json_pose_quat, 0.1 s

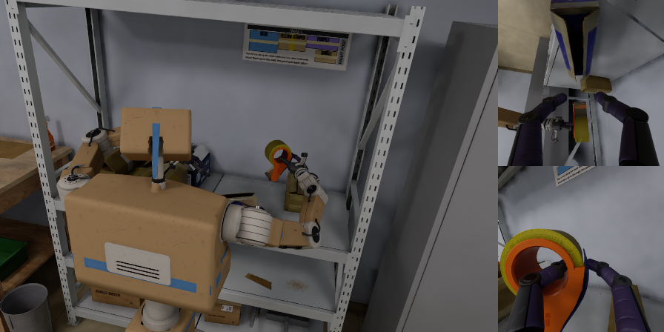R 697 -298 337, 87 48 12, 50 -85 -18, 20, tips 0 -22 145, 0 14 146. L 526 33 276, 38 -63 -68, 87 50 3, 44, tips 0 30 146, 0 -30 147. Base. Camera -796 -418 976, 89 18 -43, 23 -97 7
{"right": {"position": [0.697, -0.298, 0.337], "rotation": [0.253, -0.655, -0.108, -0.704], "gripper": 0.020, "thumb": [0.000, -0.022, 0.145], "index": [0.000, 0.014, 0.146]}, "left": {"position": [0.526, 0.033, 0.276], "rotation": [0.351, 0.463, 0.791, -0.189], "gripper": 0.044, "thumb": [0.000, 0.030, 0.146], "index": [0.000, -0.030, 0.147]}, "base": [0.000, 0.000, 0.000]}

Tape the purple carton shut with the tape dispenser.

{"right": {"position": [0.697, -0.298, 0.319], "rotation": [0.255, -0.655, -0.106, -0.703], "gripper": 0.005, "thumb": [0.000, 0.004, 0.134], "index": [0.000, -0.025, 0.120]}, "left": {"position": [0.526, 0.032, 0.257], "rotation": [0.351, 0.463, 0.792, -0.190], "thumb": [0.000, 0.031, 0.146], "index": [0.000, -0.030, 0.146]}}
